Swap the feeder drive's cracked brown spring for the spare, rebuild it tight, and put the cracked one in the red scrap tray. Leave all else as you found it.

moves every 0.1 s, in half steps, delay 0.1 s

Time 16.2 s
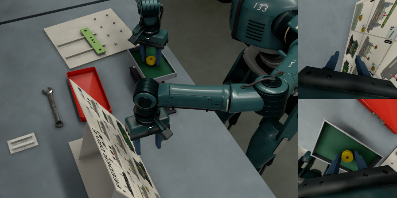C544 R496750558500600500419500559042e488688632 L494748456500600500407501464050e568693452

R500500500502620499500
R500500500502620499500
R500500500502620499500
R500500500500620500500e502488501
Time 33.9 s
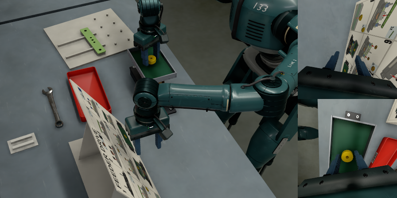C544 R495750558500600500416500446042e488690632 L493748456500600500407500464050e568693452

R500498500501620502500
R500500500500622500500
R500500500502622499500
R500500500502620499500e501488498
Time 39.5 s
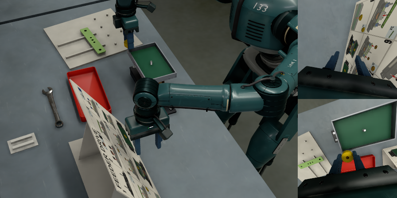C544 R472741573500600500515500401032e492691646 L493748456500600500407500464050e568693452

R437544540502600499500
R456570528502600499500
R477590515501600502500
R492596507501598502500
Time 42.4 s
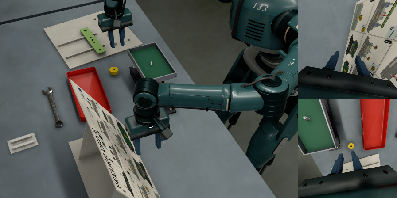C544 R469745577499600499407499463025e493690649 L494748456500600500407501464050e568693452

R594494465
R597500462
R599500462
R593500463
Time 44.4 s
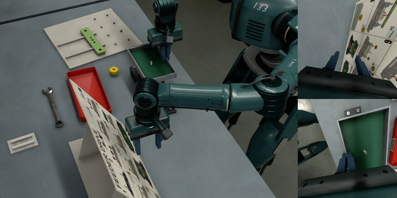C544 R508752563500600500407500463004e488691635 L494748456500600500407500464050e568693452

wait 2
R500478500
R500456500
R499440498
R501434496
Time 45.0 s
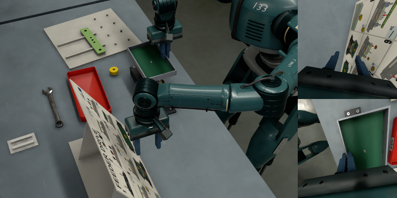C544 R508747563501600500407501463004e489688635 L493748456501600500407501464050e568693452

R508444477
R517460453
R529478424
R536488404e497476392
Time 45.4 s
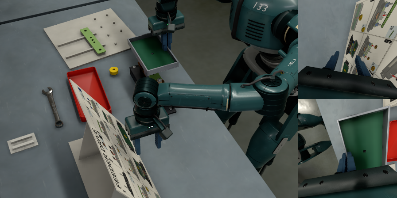C544 R510737556501600500407501463004e488683625 L493748456500600500407501464050e568693452

R539494394e504482382
R540496392e513486383
R541498394e520492387
R541498394e528494391
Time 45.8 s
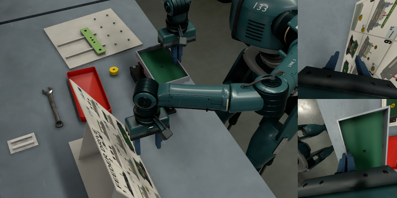C544 R519737534501600501407501463004e490680600 L493748456501600500407501464050e568693452

R541498394e537496393
R539500394
R537512401
R532528413498500501500
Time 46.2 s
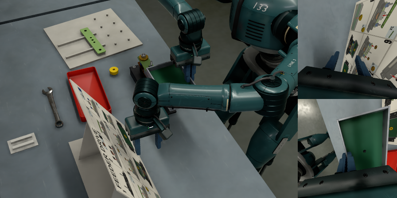C544 R527737512500600501407501463004e499681579 L493748456500600500407501464050e568693452

R520556442
R510578470
R502584491
R499580498
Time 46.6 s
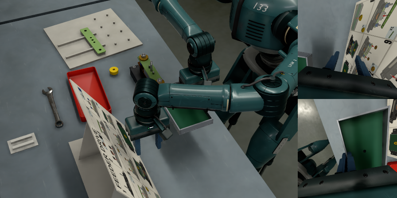C544 R531750501501600500407501463004e503689570 L493748456500600500407501464050e568693452

R498572501
R498568501
R498564501
R500560500
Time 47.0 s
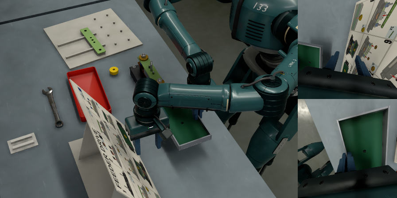C544 R531766501501600500407501463004e502697569 L493748456500600500407501464050e568693452

R500546500
R500528500
R501512502
hold
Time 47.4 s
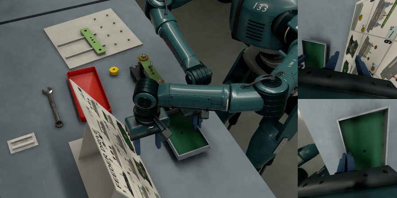C544 R531775501500600500407500463004e503701568 L494748456500600500407500464050e568693452

hold
hold
R498504501502500499521
hold
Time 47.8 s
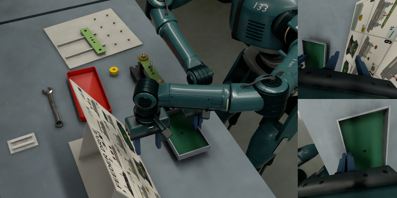C544 R531775501500600500407499463004e503701568 L494748456500600500407500464050e568693452

hold
hold
hold
R500502500
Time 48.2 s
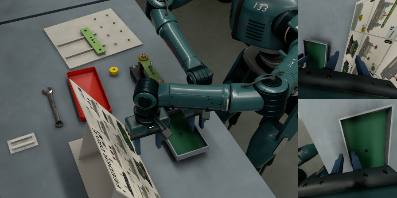C544 R531775501500600500407500463024e503701568 L494748456500600500407500464050e568693452

R500498500
R500480500
R500452500500504500505
R499422502500522500500
R495400506500544500500
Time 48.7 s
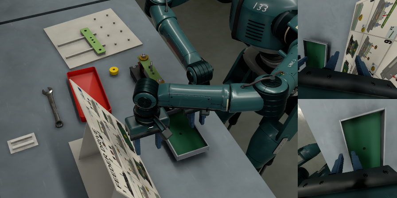C544 R531766501500600500405500469030e502696569 L493748456500600500407501464050e568693452

R487396521500562500500
R476406539502576499500
R463438563502582499500
R452468583502582499500e463460584
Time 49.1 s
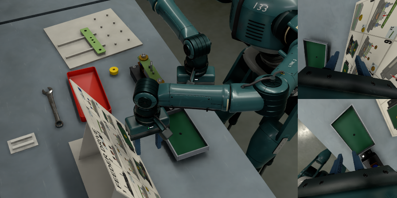C544 R527747509500600500402500520030e498684578 L494748456500600500407500464050e568693452

R445488596502584499500
R442496599502586499500
R442500599502586501500
R443502601502586501500
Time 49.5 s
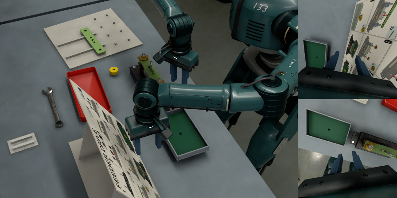C544 R515745529500600500432500573030e491679600 L493748456500600500407500464050e568693452

R443502601502586499500
R443502601502586499500
R441502601502586499500
R442502599502584499500
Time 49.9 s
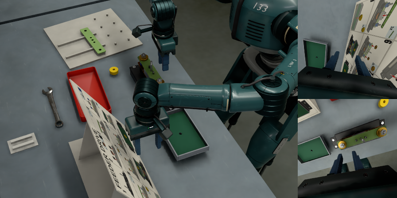C544 R503746551500600499488501599030e489678624 L493748456500600500407500464050e568693452

R442502599502584499500e519500603
R445504594502580501500
R455510580502570501500
R465516563502556499500
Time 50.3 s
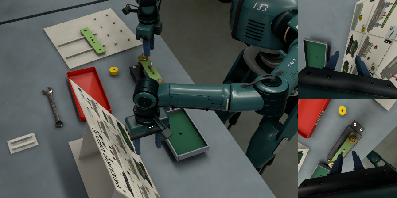C544 R492747570500600499544501590030e493679644 L494748456500600500407500464050e568693452

R476520539502540499500
R488522516502526499500
R497516505
hold
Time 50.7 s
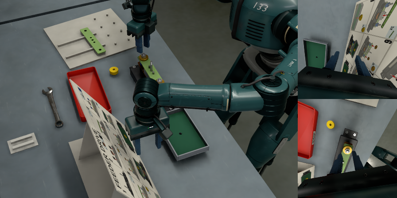C544 R489750575500600500562500579030e495682649 L494748456500600500407501464050e568693452

R500500500500500500500
hold
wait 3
R502512499
R502526499
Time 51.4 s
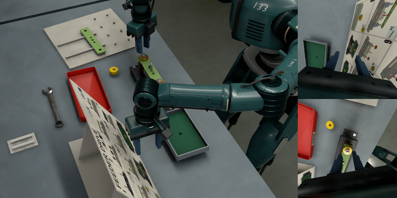C544 R488751575500600500562500579030e495682649 L494748456500600500407500464050e568693452

R500534500
R498532501
R500526500
R500518500
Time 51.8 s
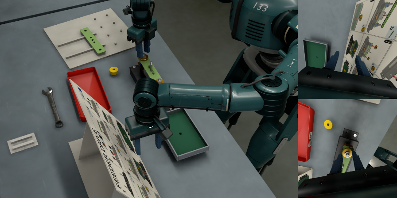C544 R489757575500600500562500579030e493685648 L493748456500600500407500464050e568693452

hold
hold
hold
R500504500500500500470
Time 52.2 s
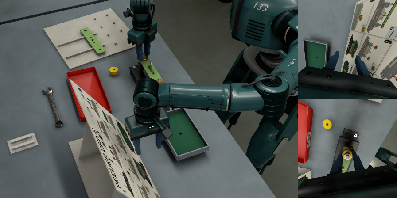C544 R489758575500600500562500579029e493685648 L494748456500600500407500464050e568693452

hold
hold
R500504500500500500500
hold
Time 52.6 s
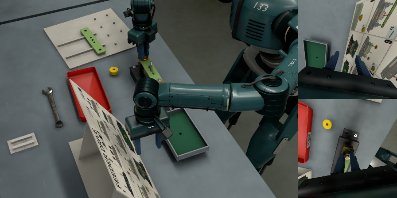C544 R489758575500600500562500578016e493685648 L494748456500600500407500464050e568693452

hold
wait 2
R500504500500454500500e500498500
R500504500500408500500
R500502500500386500500
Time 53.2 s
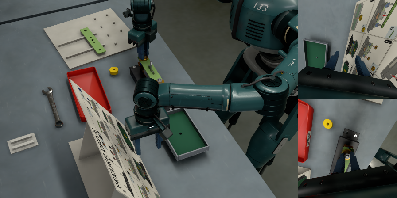C544 R489758575500600500545500590016e493685648 L494748456500600500407500464050e568693452

R500502500498386501500e500502500
R499502498498386501500
R499502498498386501500
R499502498498386499500
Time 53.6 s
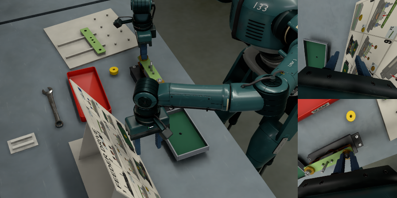C544 R489758575500600500465500594016e493686648 L494748456500600500407500464050e568693452

R499502498498386499500e501504502
R499502498498386499500
R499502498498386501500
R499502498498386499500e500502500
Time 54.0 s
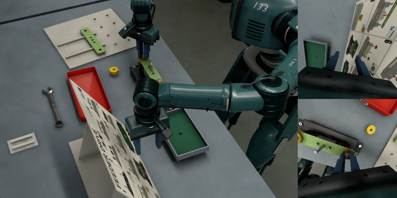C544 R489758575500600500408500539016e493687648 L494748456500600500407500464050e568693452

R499500498498386499500
R499500498498386499500
R499500498498384499500
R499500498498386499500e500502500
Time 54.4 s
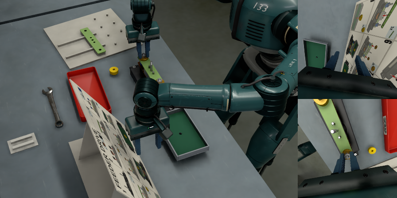C544 R489758575500600500409500459016e493688648 L494748456500600500407500464050e568693452

R499500498498386499500
R499500498498388501500
R500500500498388501500e501502502
R500500500498388499500
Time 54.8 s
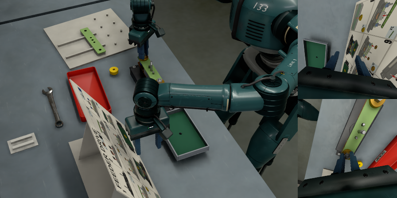C544 R489758575500600500468500405016e493688648 L494748456500600500407500464050e568693452

R500500500498386499500
R500498500498386501500
R500498500498390501500e501498502
R500498500500400500500
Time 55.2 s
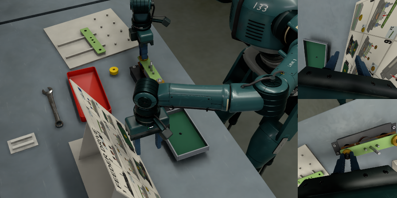C544 R489758575500600500548500412016e493689649 L493748456500600500407501464050e568693452

R500498500500416500500
R500498500500446500500
R500500500500474500515
R500500500500492500510
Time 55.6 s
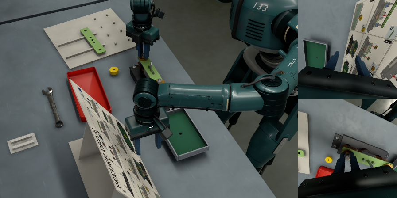C544 R489758575500600500585500447016e493689649 L493748456500600500407501464050e568693452

hold
hold
R500500500500508500500
R500500500500548500500
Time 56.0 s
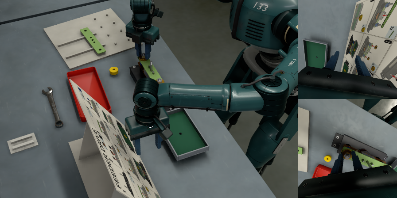C544 R489758575500600500585500448026e493689649 L493748456500600500407500464050e568693452

R500500500500592500500e501494498
R500500500500616500500
R500498500502620499500
R500498500502620499500e500494500
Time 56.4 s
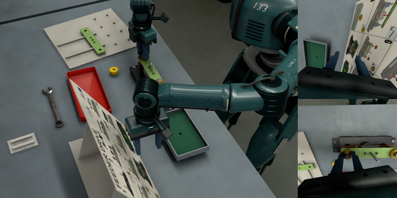C544 R489758575500600500536500407026e493689649 L494748456500600500407501464050e568693452

R500500500500620500500
R500500500500620500500
R500500500502620499500e500496500
R500500500502622499500
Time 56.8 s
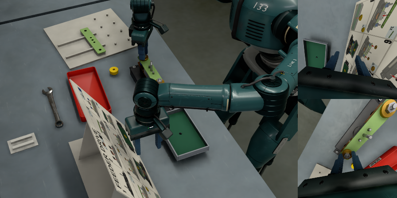C544 R489758575500600500452500412026e493688649 L494748456500600500407500464050e568693452

R502500499501620502500
R502500499500620500500e502492499
R500500500500620500500
R498500501502620499500
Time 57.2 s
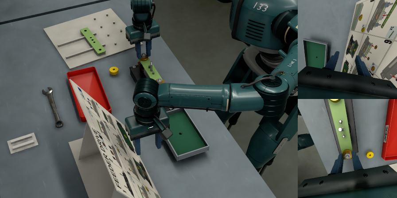C544 R489758575500600499402500481026e493687649 L494748456500600500407501464050e568693452

R500500500502620499500
R500500500502620499500e500492500
R500500500502620499500
R500500500502620501500
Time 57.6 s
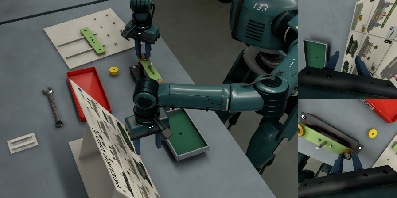C544 R489758575500600500422500563026e493686648 L493748456500600500407500464050e568693452

R500500500501620502500e501492498
R500498500501620502500
R500498500500620500500
R500500500502620499500
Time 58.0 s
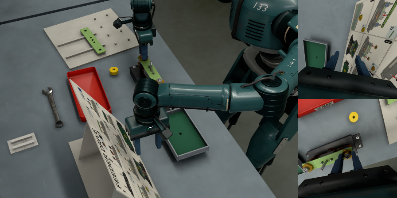C544 R489758575499600500498500600026e494685648 L494748456500600500407501464050e568693452

R500500500502620499500e500490494
R500500500502620499500
R500500500500612500474
R500500500500572500500
